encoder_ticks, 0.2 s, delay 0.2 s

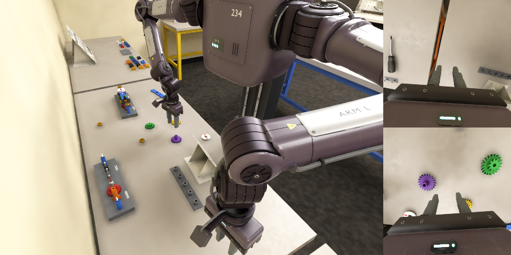R joints 58 80 -127 128 -28 -40 110, 164 -286 60, 0 0 -100, 10 -100 0, 44. L joints 87 69 -102 105 -75 -5 125, 429 343 211, 0 0 -100, 0 -100 0, 28. Torso joints 878. Base. Camera 630 475 699, -49 -63 -60, -79 61 0
2713,2958,602,3499,1725,1598,3299,44,3035,2831,886,3241,1190,1990,3474,28,878,0,0,2048

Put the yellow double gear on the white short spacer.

2646,3075,579,3491,1862,1644,3118,44,3035,2830,886,3240,1190,1990,3474,28,878,0,0,2048
